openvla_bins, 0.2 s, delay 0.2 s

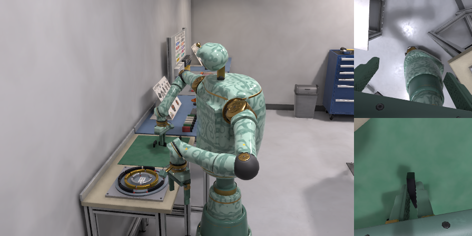R -90 156 2089, 2 93 35, -50 32 -81, 12. L 9 318 1377, 3 94 35, -52 -28 81, 110. Base. Camera 1804, -3 -94 -35

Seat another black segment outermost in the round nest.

130 141 92 130 154 137 0 128 128 128 128 128 128 255 128 128 128
